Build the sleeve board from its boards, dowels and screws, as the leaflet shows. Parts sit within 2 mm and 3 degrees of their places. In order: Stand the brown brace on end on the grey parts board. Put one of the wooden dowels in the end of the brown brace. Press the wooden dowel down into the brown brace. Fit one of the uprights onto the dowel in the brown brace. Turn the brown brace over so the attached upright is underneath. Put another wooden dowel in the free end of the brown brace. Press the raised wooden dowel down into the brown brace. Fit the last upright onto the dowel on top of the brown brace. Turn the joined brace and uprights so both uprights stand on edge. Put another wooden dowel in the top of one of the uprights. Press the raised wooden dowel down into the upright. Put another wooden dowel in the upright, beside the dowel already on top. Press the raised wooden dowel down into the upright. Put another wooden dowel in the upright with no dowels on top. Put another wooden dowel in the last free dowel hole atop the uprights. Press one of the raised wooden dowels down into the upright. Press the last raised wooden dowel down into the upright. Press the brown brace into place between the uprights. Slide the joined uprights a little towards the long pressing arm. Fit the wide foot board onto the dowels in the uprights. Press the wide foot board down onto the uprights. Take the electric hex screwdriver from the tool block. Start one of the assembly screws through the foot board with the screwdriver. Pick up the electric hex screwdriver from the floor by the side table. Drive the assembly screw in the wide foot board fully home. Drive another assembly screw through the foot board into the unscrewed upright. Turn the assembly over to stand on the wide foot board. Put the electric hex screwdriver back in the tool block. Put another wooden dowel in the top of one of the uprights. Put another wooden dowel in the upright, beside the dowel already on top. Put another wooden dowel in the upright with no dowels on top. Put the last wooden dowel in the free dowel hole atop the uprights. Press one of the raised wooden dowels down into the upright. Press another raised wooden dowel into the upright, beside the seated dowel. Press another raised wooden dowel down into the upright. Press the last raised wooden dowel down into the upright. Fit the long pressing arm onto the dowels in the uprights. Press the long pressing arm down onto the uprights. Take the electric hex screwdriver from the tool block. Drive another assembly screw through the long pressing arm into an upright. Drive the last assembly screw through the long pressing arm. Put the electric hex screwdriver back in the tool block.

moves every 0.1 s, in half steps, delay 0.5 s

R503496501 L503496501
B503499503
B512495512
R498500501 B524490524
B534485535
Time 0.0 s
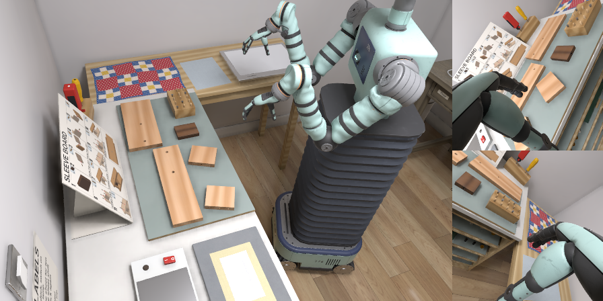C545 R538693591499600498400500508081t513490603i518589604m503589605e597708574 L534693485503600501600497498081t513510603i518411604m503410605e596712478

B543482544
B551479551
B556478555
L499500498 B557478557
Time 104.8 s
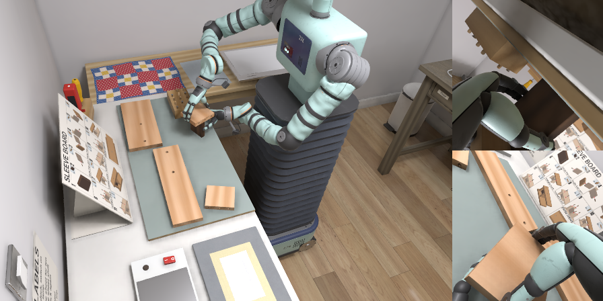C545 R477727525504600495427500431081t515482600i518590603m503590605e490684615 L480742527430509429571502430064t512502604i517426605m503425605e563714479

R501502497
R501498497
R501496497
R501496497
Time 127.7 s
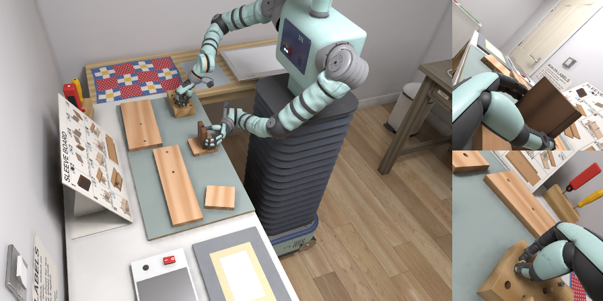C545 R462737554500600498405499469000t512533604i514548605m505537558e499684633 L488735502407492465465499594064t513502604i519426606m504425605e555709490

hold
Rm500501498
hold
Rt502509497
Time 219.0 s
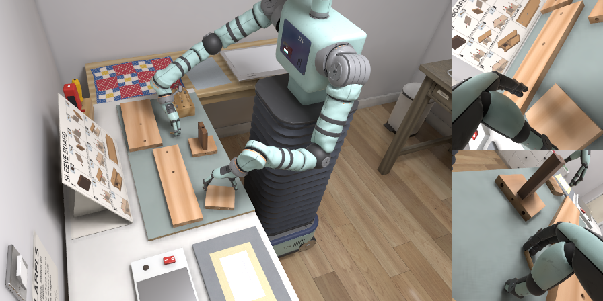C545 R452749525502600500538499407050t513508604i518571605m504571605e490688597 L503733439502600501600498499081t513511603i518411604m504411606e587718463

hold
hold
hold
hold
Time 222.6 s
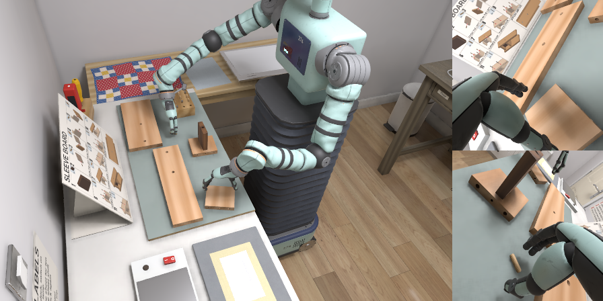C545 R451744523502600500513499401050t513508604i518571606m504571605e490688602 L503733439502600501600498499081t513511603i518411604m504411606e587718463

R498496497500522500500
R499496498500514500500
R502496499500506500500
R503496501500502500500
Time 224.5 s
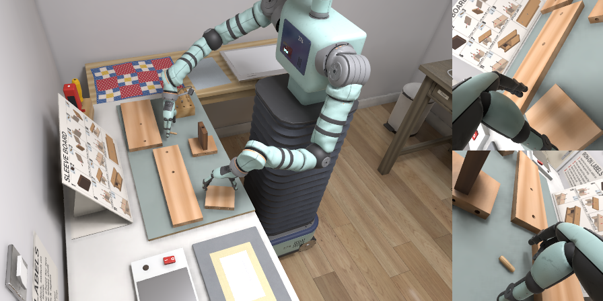C545 R449744521502600499479499402058t513491604i513587604m505537567e491688606 L502733439502600501600498499081t513511603i518411604m504411606e587718463

R501502502t500513487i500488487
R501502502t500510488i500490491
R502502499t501511493i501490497
R502502499t501510497i501490499
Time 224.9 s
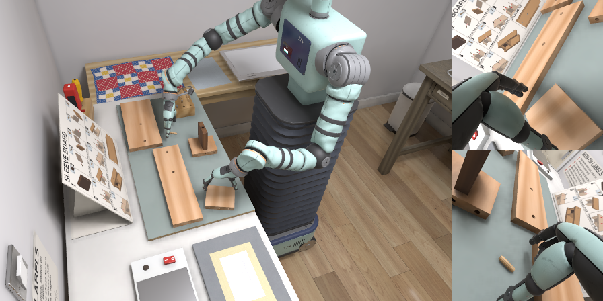C545 R449744521502600499479499402050t513496604i513581605m505536563e491688606 L502733439502600501600498499081t513511603i518411604m504411606e587718463

R503502501t501511499i501490500
R503502501t501510500i501495500
R501502502t500505500i500499500
R501502502t500502499i501493497m501500499
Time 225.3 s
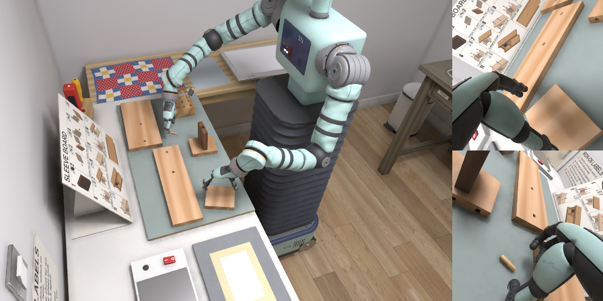C545 R449745521502600499479499402028t513511591i513565592m505536563e491688605 L502733439502600501600498499081t513511603i518411604m504411606e587718463

R503502501t499495500i500498500m501500500
R503502501t501500500
Rt500504499i500497499
R503500501t502516494i503486493m500500498
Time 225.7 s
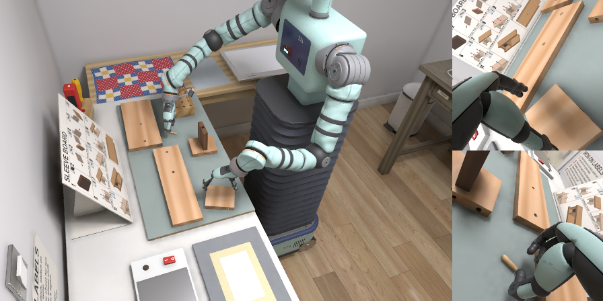C545 R449746521502600499479499402013t514521591i514557592m505536563e491689605 L502733439502600501600498499081t513511603i518411604m504411606e587718463

Rt500502500i500501500m499500500
hold
hold
hold
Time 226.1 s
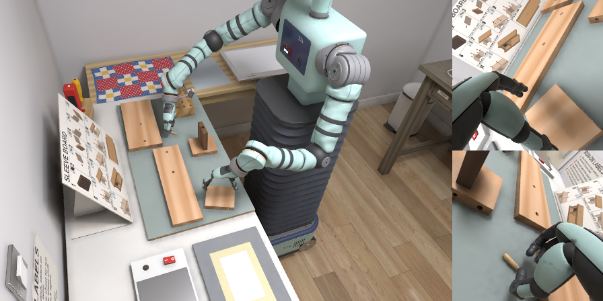C545 R449747521502600499479499402012t514521591i515555591m506536562e492689605 L502733439502600501600498499081t513511603i518411604m504411606e587718463

hold
hold
R504500502
R504504502
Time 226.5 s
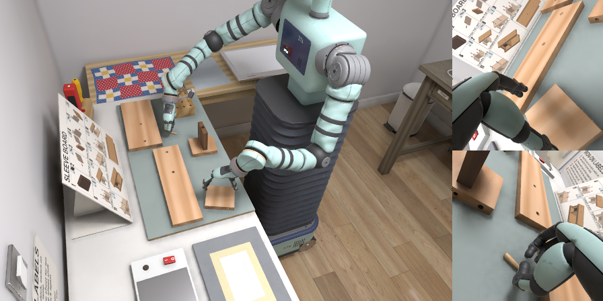C545 R449748521502600499479499402006t514526590i515553591m505536562e492689604 L502733439502600501600498499081t513511603i518411604m504411606e587718463

R504506502
R503508501
R503508501
R501508502
R501508502
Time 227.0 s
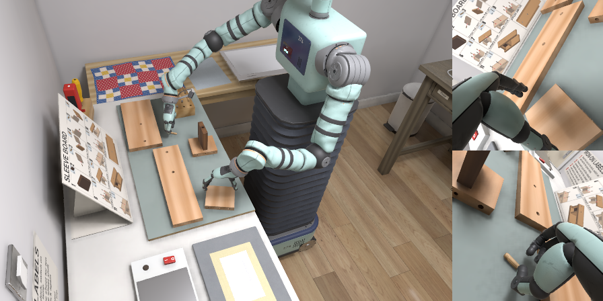C545 R449748522502600499479499402009t514524590i515555591m505536562e492690605 L502733439502600501600498499081t513511603i518411604m504411606e587718463

R503504501
R503502501
hold
hold
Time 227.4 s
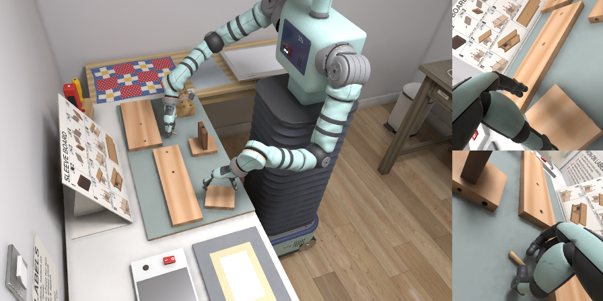C545 R450751522502600499479499402009t514524590i515555591m505536562e493691604 L502733439502600501600498499081t513511603i518411604m504411606e587718463

hold
hold
R502498499
R502500499
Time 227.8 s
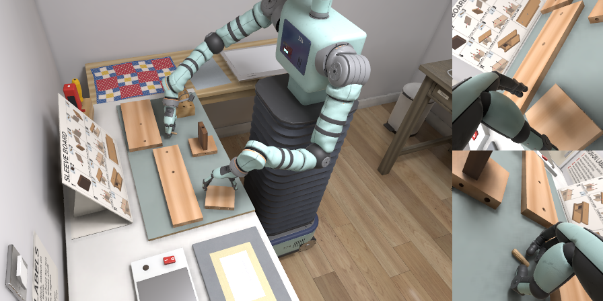C545 R450752522502600499479499402009t514524590i515555591m505536562e493691604 L502733439502600501600498499081t513511603i518411604m504411606e587718463

hold
R501500502
hold
R503500501
hold
Ri500499500
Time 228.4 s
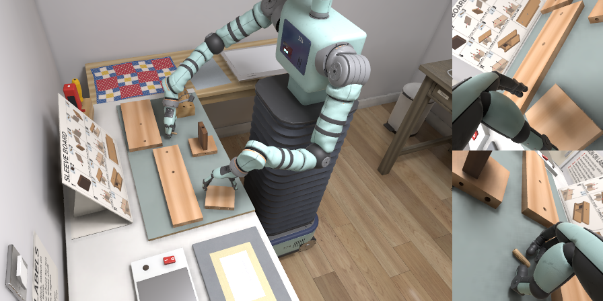C545 R450753521502600499479499402009t514524590i515555591m505536562e493691603 L502733439502600501600498499081t513511603i518411604m504411606e587718463

R503500501t501505499i501496499m500500499
Rt501509497i501492497m501500497
Rt501510496i501491496
R501498502t501506498i501495498m500500497
Rt499496502i499502503m500500503
Rt500495502i500502502m500500503
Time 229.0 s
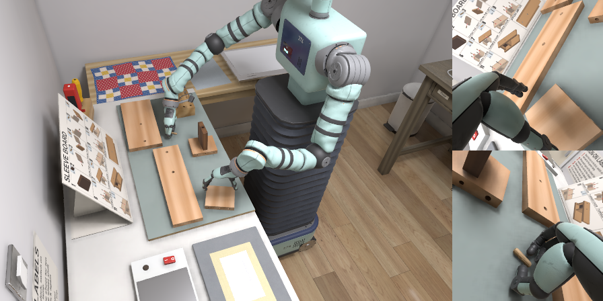C545 R450753521502600499479499402007t514525590i515553591m505536562e493692603 L503733439502600501600498499081t513511603i518411604m504411606e587718463

R503498501t500497501i500500501m500501500
R503500501t500501500i500497500m500500497
hold
Rt500502500m500500497
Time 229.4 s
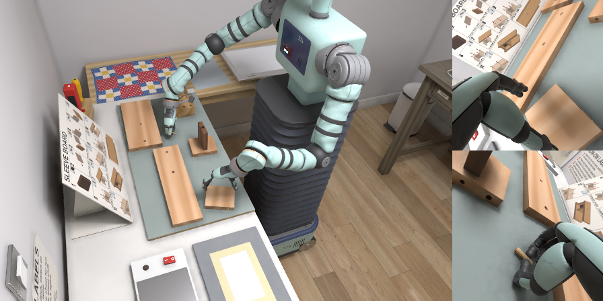C545 R450753521502600499479499402000t515531588i516549589m505536559e493692603 L502733439502600501600498499081t513511603i518411604m504411606e587718463

Rt500503500i500497500m500500497
hold
Rm500500498
Ri500497499m500501498
